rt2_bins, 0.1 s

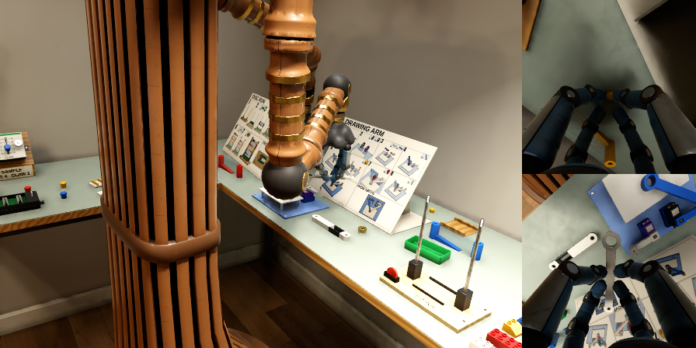R 460 -35 149, 5 3 -100, 99 12 5, 19, tips 0 -17 178, 21 2 178, 1 21 178, -18 -1 178. L 762 437 44, 0 0 -100, -100 -5 0, 24, tips 0 22 179, 22 0 179, 0 -22 179, -22 0 179. Base. Camera -525 -964 652, 57 74 -36, 80 -59 4

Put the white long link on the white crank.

0 124 148 125 128 130 125 250 128 128 128 128 128 128 128 128 128 128 128 128 128 128 128 128 128 128 223 128 128 128 128 128 128 128 128 128 128 128 128 128 128 128
